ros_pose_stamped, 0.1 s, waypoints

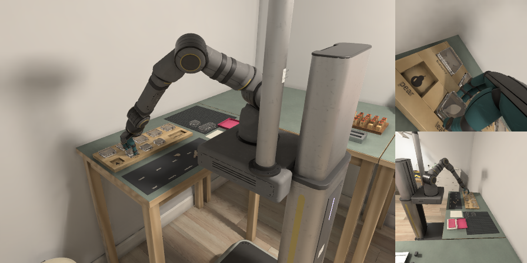R 499 236 36, 2 -15 -99, 100 -1 3, 37, tips 13 14 104, 18 63 105, 4 64 105. Base. Camera -368 748 584, 62 -65 -44, -73 -68 -2
pose: {position: {x: 0.4988, y: 0.2363, z: 0.0359}, orientation: {x: 0.708, y: 0.702, z: -0.044, w: 0.062}}
gripper: {position: 0.0375}
thumb: {thumb_x: 0.0130, thumb_y: 0.0135, thumb_z: 0.1042}
index: {index_x: 0.0177, index_y: 0.0635, index_z: 0.1053}
middle: {middle_x: 0.0036, middle_y: 0.0637, middle_z: 0.1051}
base: {forward: 0.0000, left: 0.0000, turn_left: 0.000}

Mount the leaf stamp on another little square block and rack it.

pose: {position: {x: 0.4995, y: 0.2357, z: 0.0287}, orientation: {x: 0.709, y: 0.705, z: -0.005, w: 0.021}}
gripper: {position: 0.0234}
thumb: {thumb_x: 0.0134, thumb_y: 0.0238, thumb_z: 0.1031}
index: {index_x: 0.0175, index_y: 0.0568, index_z: 0.1039}
middle: {middle_x: 0.0036, middle_y: 0.0598, middle_z: 0.1045}
base: {forward: 0.0001, left: 0.0001, turn_left: 0.000}
